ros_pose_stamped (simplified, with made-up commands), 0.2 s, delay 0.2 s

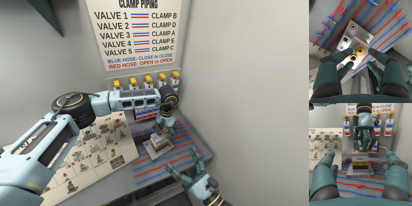R 357 -65 1011, 77 64 7, 64 -77 0, 112, tips 19 -66 131, 19 66 131, -19 66 131, -19 -66 131. L 479 17 1011, 0 0 -100, -28 -96 0, 33, tips 19 24 131, 19 -25 131, -19 -24 131, -19 24 131. Base. Camera 138 13 1467, 77 12 -62, 16 -99 0
right_pose: {position: {x: 0.3570, y: -0.0653, z: 1.0112}, orientation: {x: -0.642, y: -0.233, z: -0.687, w: 0.250}}
right_gripper: {position: 0.1117}
right_thumb: {thumb_x: 0.0186, thumb_y: -0.0659, thumb_z: 0.1311}
right_index: {index_x: 0.0186, index_y: 0.0658, index_z: 0.1312}
right_middle: {middle_x: -0.0186, middle_y: 0.0658, middle_z: 0.1312}
right_ring: {ring_x: -0.0186, ring_y: -0.0658, ring_z: 0.1312}
left_pose: {position: {x: 0.4792, y: 0.0172, z: 1.0107}, orientation: {x: -0.990, y: 0.142, z: 0.001, w: 0.002}}
left_gripper: {position: 0.0329}
left_thumb: {thumb_x: 0.0186, thumb_y: 0.0244, thumb_z: 0.1311}
left_index: {index_x: 0.0186, index_y: -0.0247, index_z: 0.1311}
left_middle: {middle_x: -0.0186, middle_y: -0.0245, middle_z: 0.1313}
left_ring: {ring_x: -0.0186, ring_y: 0.0241, ring_z: 0.1313}
base: {forward: 0.0000, left: 0.0000, turn_left: 0.000}

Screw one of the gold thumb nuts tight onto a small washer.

right_thumb: {thumb_x: 0.0186, thumb_y: -0.0658, thumb_z: 0.1312}
right_index: {index_x: 0.0186, index_y: 0.0657, index_z: 0.1312}
right_middle: {middle_x: -0.0186, middle_y: 0.0657, middle_z: 0.1312}
right_ring: {ring_x: -0.0186, ring_y: -0.0657, ring_z: 0.1312}
left_pose: {position: {x: 0.4825, y: 0.0001, z: 1.0104}, orientation: {x: -0.935, y: -0.353, z: -0.002, w: 0.002}}
left_gripper: {position: 0.0326}
left_thumb: {thumb_x: 0.0186, thumb_y: 0.0242, thumb_z: 0.1318}
left_index: {index_x: 0.0186, index_y: -0.0245, index_z: 0.1311}
left_middle: {middle_x: -0.0186, middle_y: -0.0237, middle_z: 0.1312}
left_ring: {ring_x: -0.0186, ring_y: 0.0242, ring_z: 0.1312}
base: {forward: -0.0001, left: 0.0001, turn_left: 0.000}
